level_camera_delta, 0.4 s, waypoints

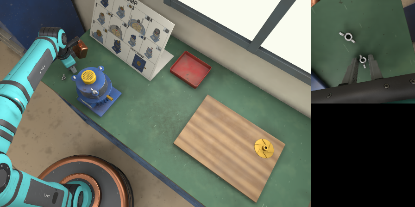R -386 907 540, 0 100 0, -63 0 78, 25. Camera 922, 2 93 37, 100 -2 0

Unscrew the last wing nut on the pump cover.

R514387482500502500500
